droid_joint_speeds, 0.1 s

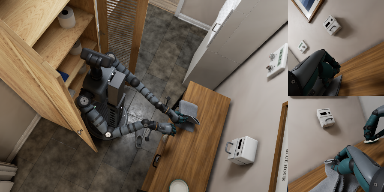R joints -57 -2 -147 43 43 -15 -10, -639 -71 912, -87 -38 -31, -48 78 41, 2, tips 15 36 125, 20 54 126, 3 52 127, -13 46 121, -28 48 109. L joints -65 23 -126 76 -10 -38 -48, -589 100 948, -69 -15 -71, 69 15 -70, 0, tips 14 -40 124, 22 -49 125, 5 -50 125, -13 -51 122, -27 -53 109. Torso joints 605. Camera -346 549 2402, 4 -39 -92, -91 -39 13

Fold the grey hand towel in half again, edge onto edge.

[0.00, 0.00, 0.00, 0.00, 0.00, 0.00, 0.00, 1.00, 0.000, 0.000, 0.000, 0.000, 0.000, 0.000, 0.000, 0.000, 0.000, 0.000, 0.000, 0.000, 0.000, 0.000, 0.000, 0.00, 0.00, 0.00, 0.00, 0.00, 0.00, 0.00, 1.00, 0.000, 0.000, 0.000, 0.000, 0.000, 0.000, 0.000, 0.000, 0.000, 0.000, 0.000, 0.000, 0.000, 0.000, 0.000, 0.000]
